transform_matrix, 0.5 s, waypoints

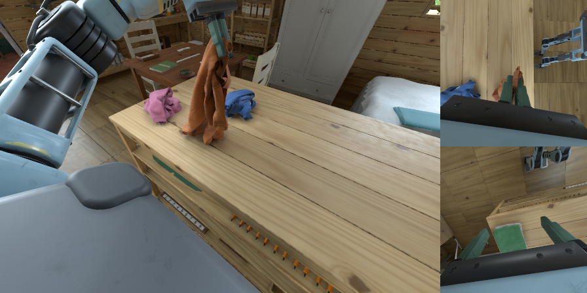R 324 -379 1147, 0 0 -100, 0 100 0, 110. L 554 324 1169, -7 -44 -89, -98 20 -2, 7. Base. Head 38 45. Camera 186 50 1292, 56 43 -71, 61 -79 0
right matrix: -1.000 0.000 -0.001 0.324 0.000 1.000 -0.001 -0.379 0.001 -0.001 -1.000 1.147; gripper: 0.110
left matrix: -0.186 -0.980 -0.069 0.554 -0.875 0.197 -0.443 0.324 0.447 -0.022 -0.894 1.169; gripper: 0.007
base: 0.000 0.000 0.000
head: 0.662 0.786

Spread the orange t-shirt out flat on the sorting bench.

right matrix: -1.000 0.000 0.000 0.324 0.000 1.000 0.000 -0.379 0.000 0.000 -1.000 1.147
left matrix: -0.017 -1.000 -0.006 0.564 -0.803 0.017 -0.596 0.265 0.596 -0.006 -0.803 1.273
head: 0.660 0.786
